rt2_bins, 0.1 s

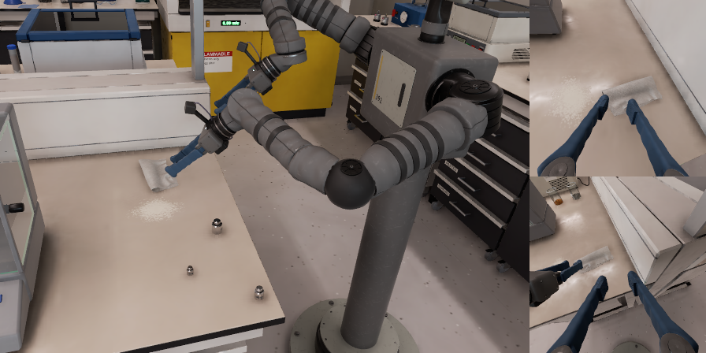R 544 -141 158, 73 -11 -67, -15 -99 0, 40. L 688 1 65, 67 -23 -70, -31 -95 2, 36. Camera 738 995 649, -24 -81 -53, -97 25 6

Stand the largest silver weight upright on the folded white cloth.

0 114 119 136 129 139 131 172 129 127 126 128 130 139 180
